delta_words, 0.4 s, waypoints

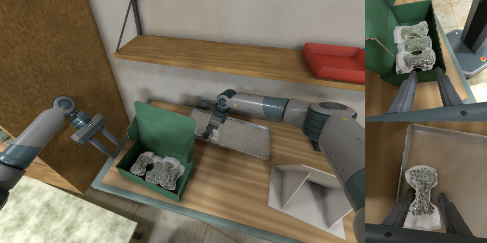R 137 687 578, -22 97 9, 37 0 93, 55. L -280 586 385, 59 76 -25, -40 1 -92, 40. Base. Head 0 46. Camera 1538, 0 72 69, 100 0 0

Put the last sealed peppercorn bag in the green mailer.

R left 4 down 2 away 1 tipaway 0 close 6 L right 0 B500500500
